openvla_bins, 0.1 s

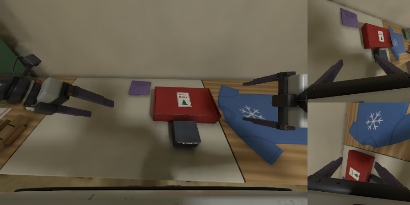R 375 -4 407, 1 0 100, -1 100 0, 128. L -214 26 394, 51 28 81, 85 -31 -43, 128. Base. Head 0 50. Camera 548, 0 -64 -77

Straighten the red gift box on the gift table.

done
